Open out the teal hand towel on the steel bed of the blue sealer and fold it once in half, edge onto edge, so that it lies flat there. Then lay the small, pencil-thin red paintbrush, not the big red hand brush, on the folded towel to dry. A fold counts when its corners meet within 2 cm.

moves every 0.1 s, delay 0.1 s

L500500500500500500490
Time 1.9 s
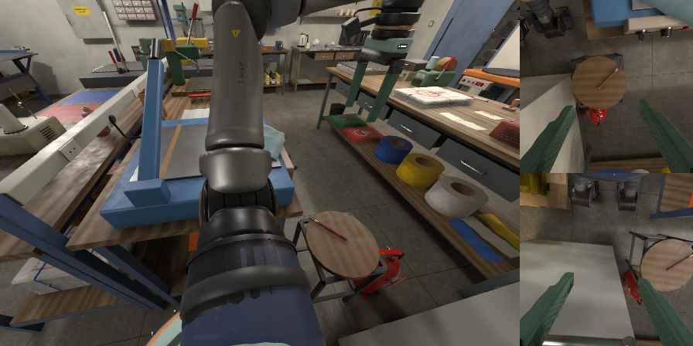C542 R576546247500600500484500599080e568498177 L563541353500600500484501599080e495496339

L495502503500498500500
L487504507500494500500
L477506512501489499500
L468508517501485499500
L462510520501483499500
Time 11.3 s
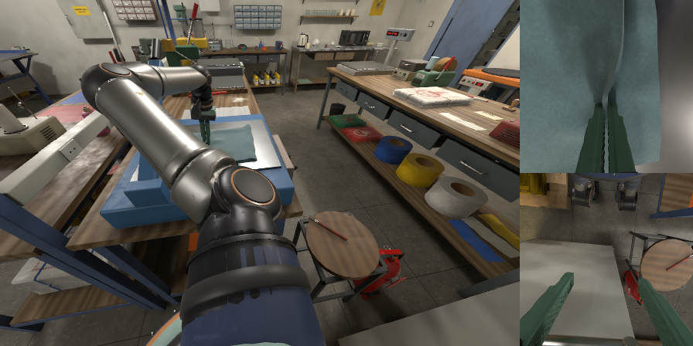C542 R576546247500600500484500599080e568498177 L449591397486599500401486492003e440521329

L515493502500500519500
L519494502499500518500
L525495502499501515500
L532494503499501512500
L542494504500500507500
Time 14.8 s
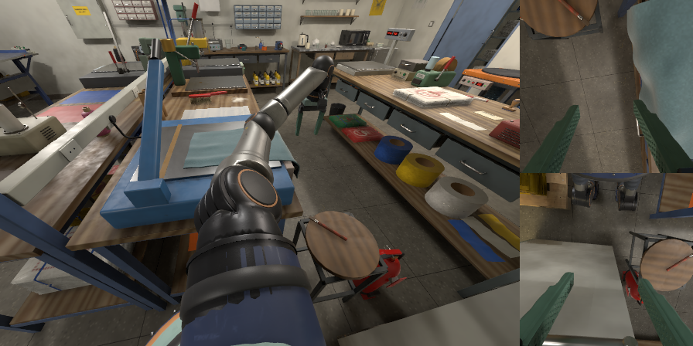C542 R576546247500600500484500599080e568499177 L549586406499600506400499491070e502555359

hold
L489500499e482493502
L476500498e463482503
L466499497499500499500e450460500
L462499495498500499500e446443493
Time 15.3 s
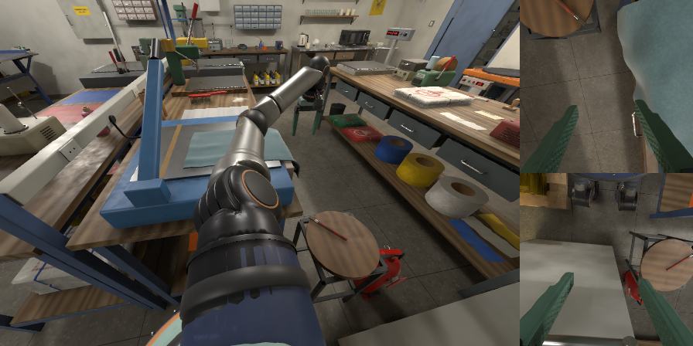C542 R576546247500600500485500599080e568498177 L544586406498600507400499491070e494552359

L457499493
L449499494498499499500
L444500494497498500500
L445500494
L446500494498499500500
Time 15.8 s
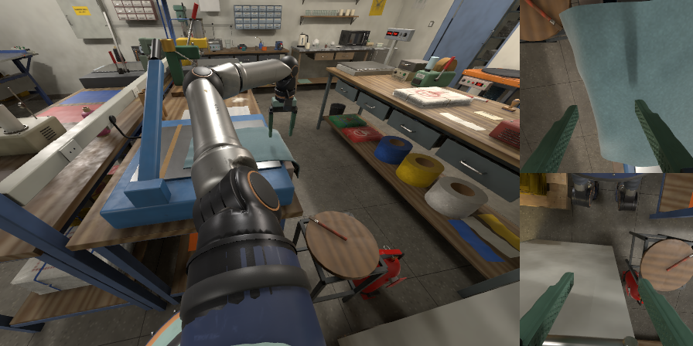C542 R576546247500600500484500599080e568499177 L519586404499600504401500489070e468526352

L445499495498499499500
L445499495498499500500
L445500495498499500500
L455506495
L466515497
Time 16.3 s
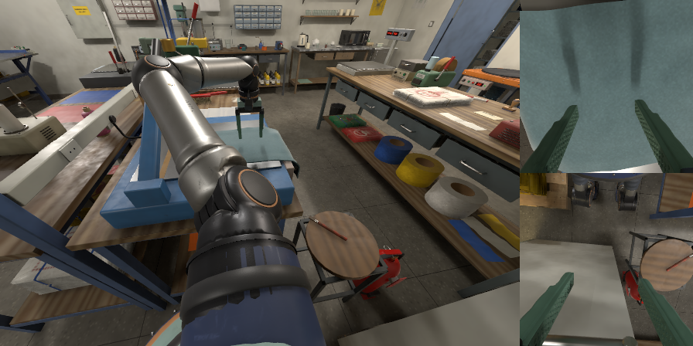C542 R576546247500600500484500599080e568499177 L490586401501600501401501487070e451521340

L481519498499500501500
L492516499
L497510500
L500504500
hold
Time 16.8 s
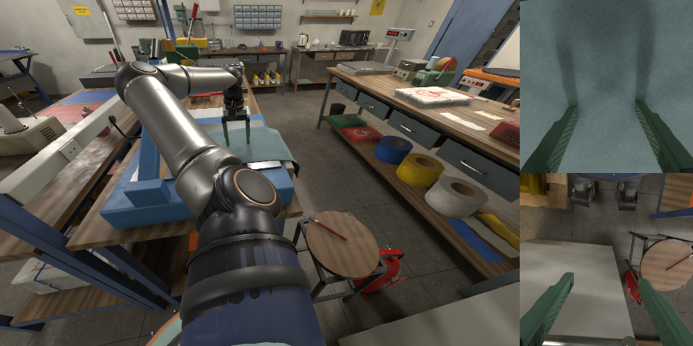C542 R576546247500600500484500599080e568499177 L480594400501600500401501487070e447522337

hold
L500503500
L496503500
L487503498
L478503497
L472503496
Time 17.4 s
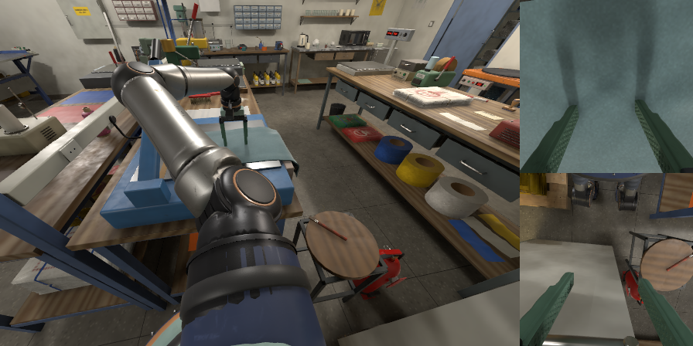C542 R576546247500600500485500599080e568499177 L476594399501600500401501487070e446522336

L469503495
L468503495
L468503495
L468503495499501501500
L468503495
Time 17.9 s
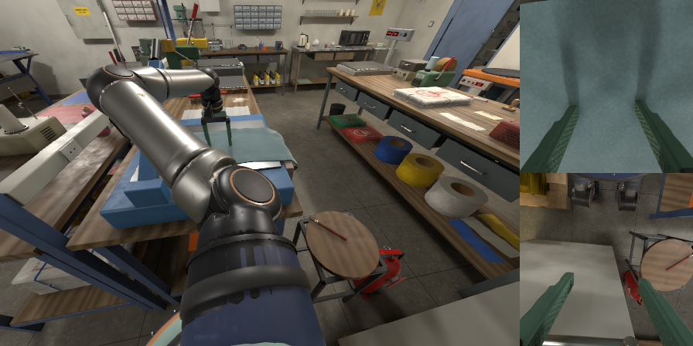C542 R576546247500600500484500599080e568499177 L460594397501600500401501487070e440523330

L468503495
L468503495
L468503495
L470503496
L475503497500500501500
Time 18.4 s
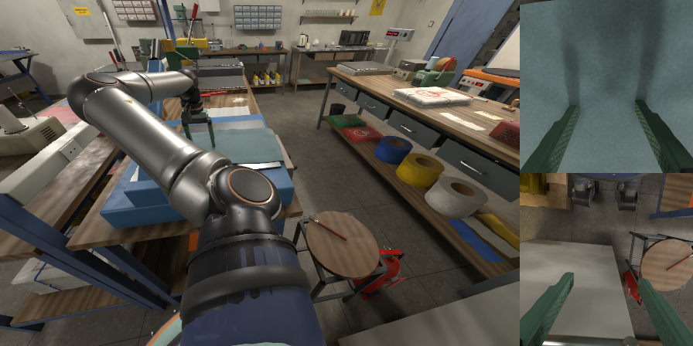C542 R576546247500600500484500599080e568499177 L444594394501600500401501488070e435524325

L482503497
hold
L496503500
hold
hold
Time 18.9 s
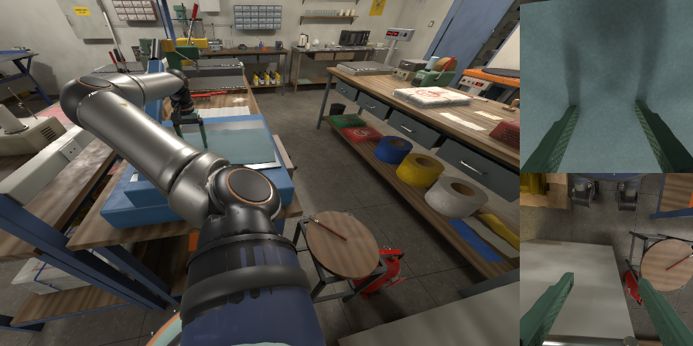C542 R576546247500600500484500599080e568499177 L438594393501600500401501488070e434525323

L504493501500501500490
L511483501500501500490
L526481503500500501490
L540485504501500501474
L550493505
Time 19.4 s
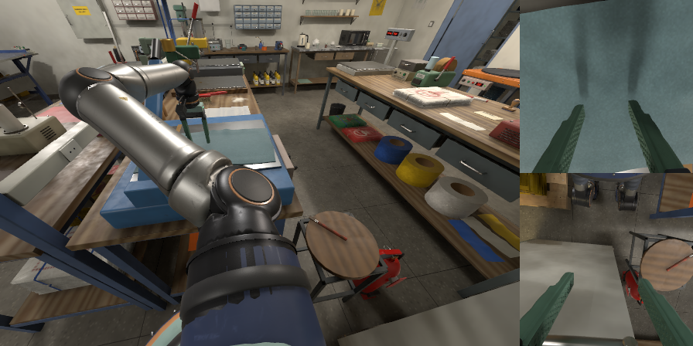C542 R576546247500600500484500599080e568499177 L446588394500600500401500489050e435522323

L554499505501500500500
L556501505502500500500
L556501505
L555501505501500500500
L555501505502500500500
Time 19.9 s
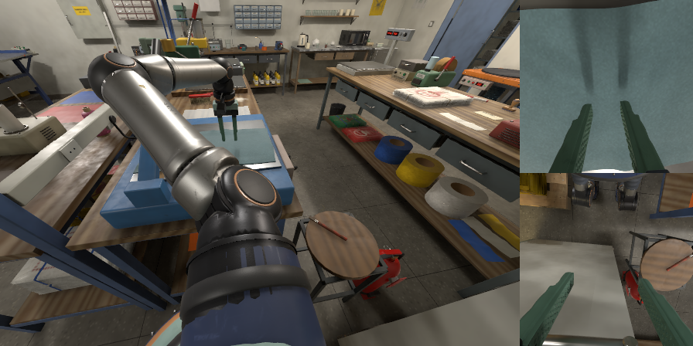C542 R576546247501600500484500599080e568499177 L475587397499600503401499489034e443518331

L554501505
L553501505501501499500
L550501505502501499500
L546502504502500500500
L533505502
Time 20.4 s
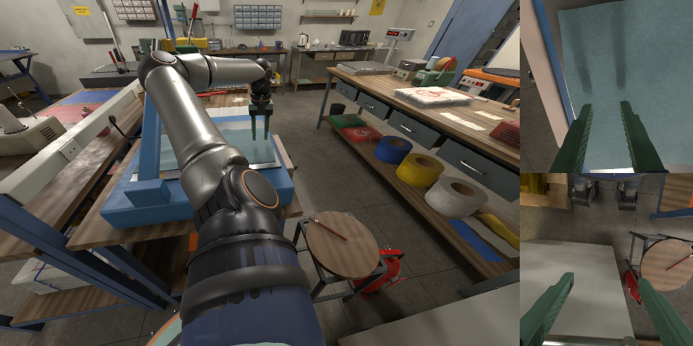C542 R576546247501600500484500599080e568499177 L504587399499600506401499489034e456519342

L520509502
L510506501
hold
L500500500
hold
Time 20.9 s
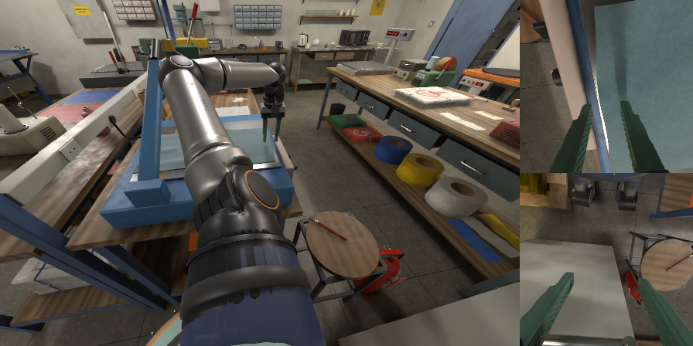C542 R576546247500600500484500599080e568499177 L512589400498600507401499489034e462522347

hold
hold
L499507499500500501500
L498513498500500503500
L499513499
L500510499
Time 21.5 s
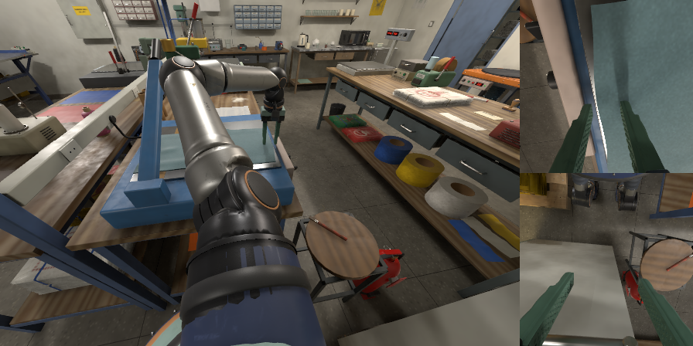C542 R576546247500600500484500599080e568499177 L512593399496600507401497489034e462522347

hold
hold
hold
L497508499499500500466
L494510499
L492510498
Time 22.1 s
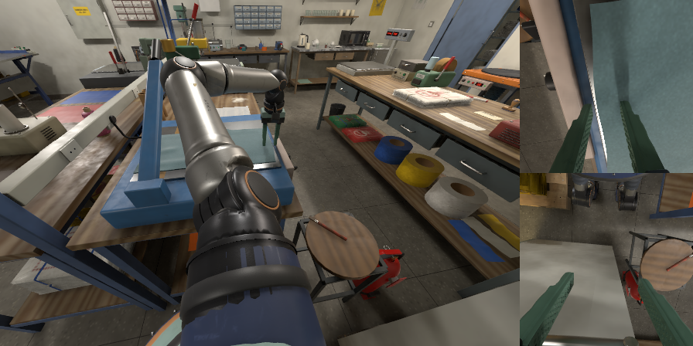C542 R576546247500600500484500599080e568499177 L511594400496600507401496489031e462522348

L492511498
L494511499
L495511499
hold
hold
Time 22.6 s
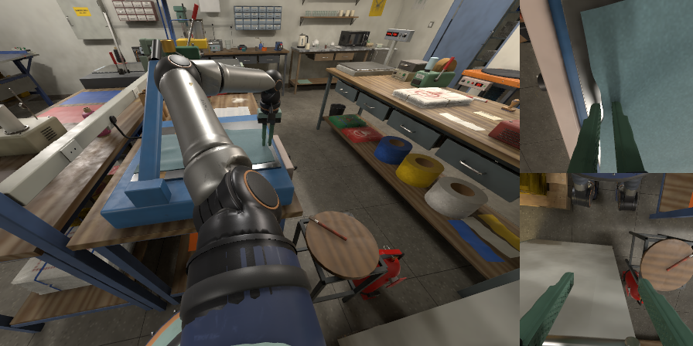C542 R576546247500600500484500599080e568499178 L508594399497600507401497489013e460521347

hold
L498509500
L498508500
L498507500
L498505500
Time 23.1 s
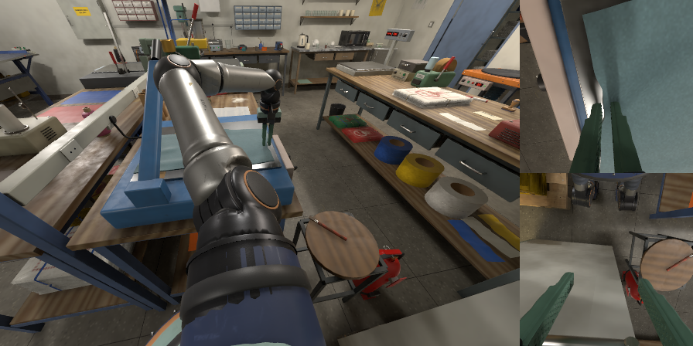C542 R576546247500600500485500599080e568499177 L508593399496600507401497489010e460521347

hold
hold
L498505500499500500500
L499503500500500497500
L500500500500500493500
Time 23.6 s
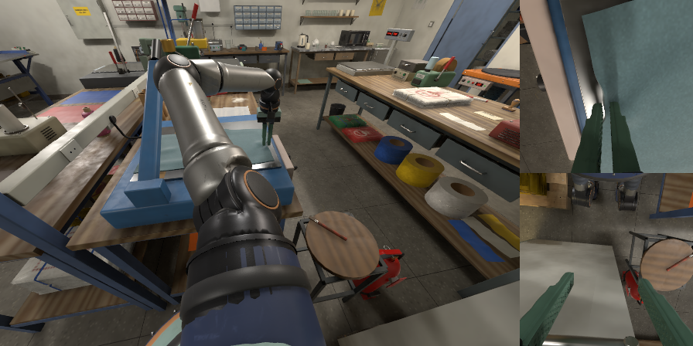C542 R576546247500600500484500599080e568499177 L508593399497600506401498489008e460521346

L498499500501500489500
L497499499501500486500
L496498499502500484500
L495498499502500482500
L494497499502501481500
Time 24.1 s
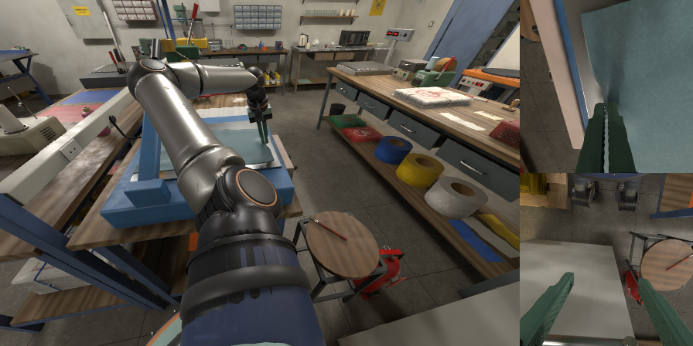C542 R576546247500600500484500599080e568499177 L507591399521597509403522489003e451522340

L493496499501501482500
L492495499501500482500
L491494500501500482500
L490494499501500482500
L487494499501501483500
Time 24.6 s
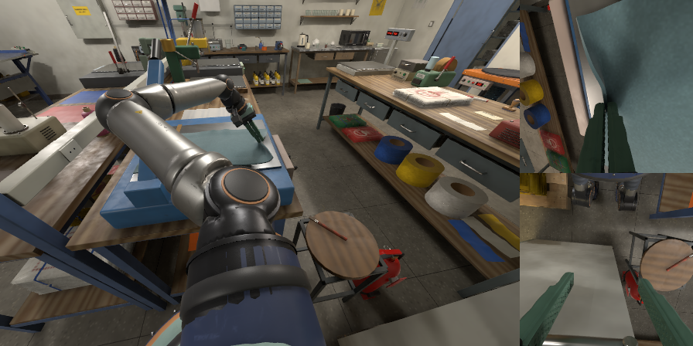C542 R576546247500600500484500599080e568499177 L503588398552584511416553490003e437532330

L475495498500501488500
L463496496497502494500
L456497495496503499500
L459497495496503502500
L467498496497503503500
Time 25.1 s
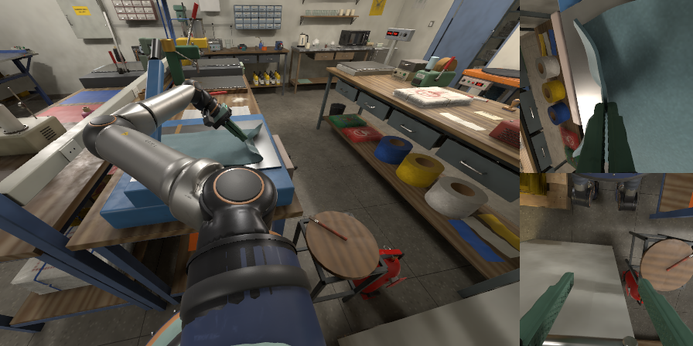C542 R576546247500600500484500599080e568499177 L485586396565576507424565491003e431541323

L478499497498502502500
L490500499
hold
L500500500
hold
hold
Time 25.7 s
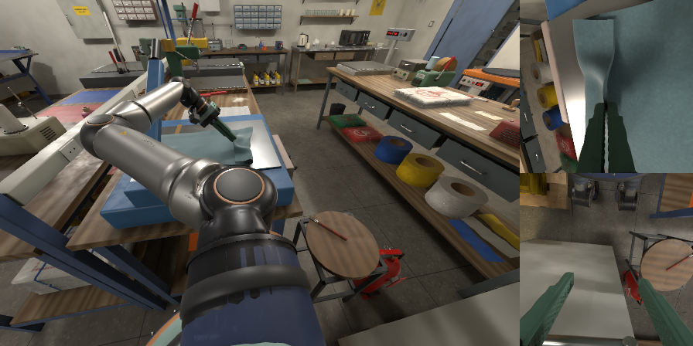C542 R576546247500600500484500599080e568499177 L477586395563578503423563491003e430541323

L495500500499500503500
L489500499499500507500e502486501
L483500498499500511500
L478500497498500514500
L475500497498500517500
